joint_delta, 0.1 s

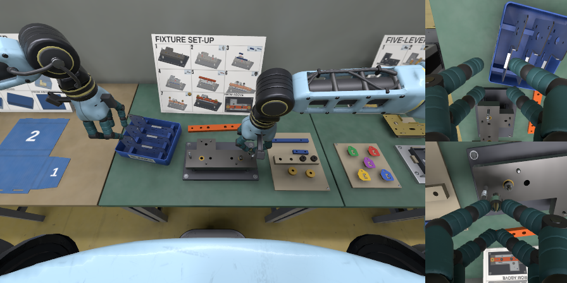R joints 99 43 -104 125 84 -79 -1, 389 -115 145, 11 -1 -99, 11 99 0, 10, tips 18 -13 130, 19 13 130, -19 6 128, -19 -6 128. L joints 127 68 -124 122 -79 83 49, 401 271 201, 0 0 -100, 100 0 0, 25, tips 19 21 131, 19 -21 131, -19 -21 131, -19 20 131. Torso joints 710. Base. Head 0 58. Camera 122 1 587, 53 0 -85, 0 -100 0

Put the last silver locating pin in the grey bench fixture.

R485399512450510474773490t500509497i500485494m500492496r500508496 L501501500500501500499499t500500500i500500500m500500500r500501500 B500500500
